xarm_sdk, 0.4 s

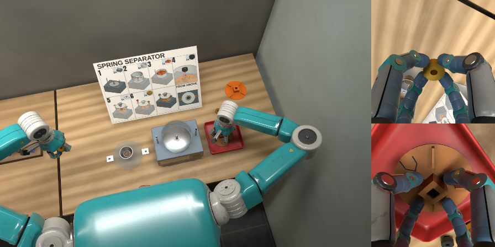R 366 -361 27, 0 0 -100, 100 0 0, 38, tips 0 -25 123, 26 0 123, 0 26 123, -26 0 123. L 374 273 201, 0 0 -100, 37 93 0, 20, tips 0 17 122, 15 0 122, 0 -17 122, -18 0 122. Base. Camera -77 -110 1246, 39 -8 -92, -21 -98 -1
right.set_servo_cartesian([366.1, -360.6, 27.2, -179.9, -0.1, 89.9])
right.set_gripper_position(256)
right.move_thumb(0.0, -25.5, 122.9)
right.move_index(25.7, 0.0, 123.2)
right.move_middle(0.0, 25.9, 123.4)
right.move_ring(-25.7, 0.0, 123.2)
left.set_servo_cartesian([374.3, 273.4, 200.5, -180.0, 0.0, 158.1])
left.set_gripper_position(136)
left.move_thumb(0.0, 16.5, 122.2)
left.move_index(15.3, 0.0, 122.3)
left.move_middle(0.0, -17.0, 122.0)
left.move_ring(-18.5, 0.0, 122.3)
base.move(0.0, 0.0, 0.0)

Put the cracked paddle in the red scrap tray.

right.set_servo_cartesian([368.8, -362.5, 59.4, -179.8, -0.2, 89.9])
right.set_gripper_position(254)
right.move_thumb(0.0, -25.8, 122.8)
right.move_index(25.8, 0.0, 123.1)
right.move_middle(0.0, 26.0, 123.3)
right.move_ring(-25.8, 0.0, 123.1)
left.set_servo_cartesian([374.4, 273.5, 200.6, -180.0, 0.0, 158.1])
left.set_gripper_position(36)
left.move_thumb(1.0, 0.5, 113.3)
left.move_index(-4.9, 0.0, 110.2)
left.move_middle(3.0, 6.0, 108.0)
left.move_ring(3.4, 0.0, 110.4)
base.move(0.1, 0.0, 0.0)
